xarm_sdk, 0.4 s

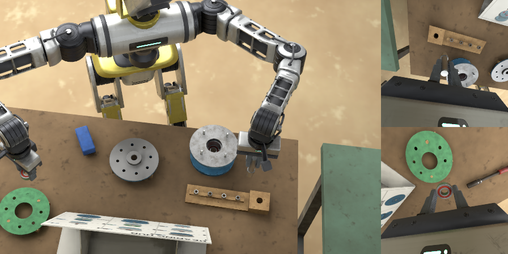R 364 -421 922, 0 -1 -100, -82 -58 0, 39. L 530 195 981, 0 0 -100, -39 -92 0, 16. Base. Camera 1249 -288 2466, -50 20 -84, 28 96 6
right.set_servo_cartesian([364.1, -420.8, 921.9, 179.8, -0.3, -54.6])
right.set_gripper_position(299)
left.set_servo_cartesian([530.1, 194.7, 981.2, 180.0, -0.3, -22.9])
left.set_gripper_position(126)
base.move(0.0, 0.0, 0.0)

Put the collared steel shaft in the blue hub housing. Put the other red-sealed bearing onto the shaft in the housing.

right.set_servo_cartesian([362.1, -338.1, 933.5, 180.1, 0.0, -45.5])
right.set_gripper_position(222)
left.set_servo_cartesian([464.4, 166.1, 990.0, 179.7, -0.1, -22.8])
left.set_gripper_position(0)
base.move(-0.2, 0.0, 0.0)
